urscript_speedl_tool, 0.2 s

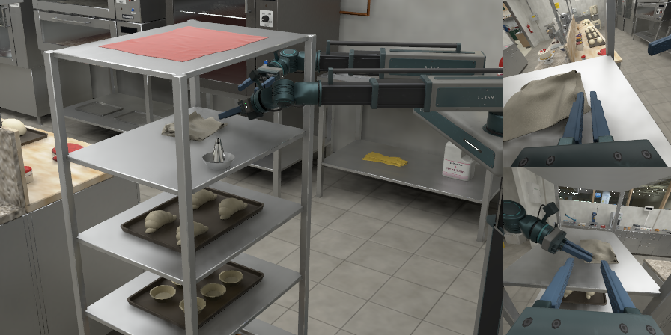R -11 553 2024, -57 19 -80, -81 0 58, 51. L -86 610 1930, -73 43 53, 62 10 77, 11. Camera 1954, 0 38 93, 100 1 0

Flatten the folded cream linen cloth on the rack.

speedl(in_tool([0.000, 0.000, 0.000, 0.00, 0.00, 0.00]), a=5) # right
rq_move(92) # right
speedl(in_tool([-0.019, -0.016, 0.042, -0.01, -0.16, 0.04]), a=5) # left
rq_move(220) # left
